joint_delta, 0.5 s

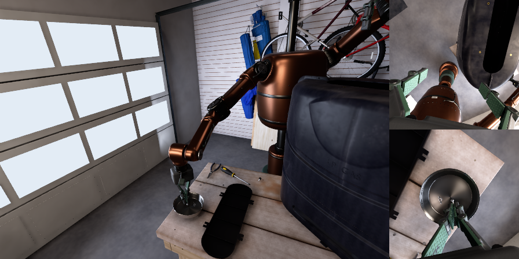R joints 26 59 -13 36 63 -77 -42, 413 -815 992, 1 0 -100, 16 -99 0, 3. L joints 126 34 -66 67 123 -115 72, 510 -16 1671, 0 0 -100, 0 -100 0, 138. Torso joints 678. Camera 1146 -848 1656, -91 14 -38, 19 98 -10

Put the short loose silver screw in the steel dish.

R513491492473497512489497 L500500500499500500500500
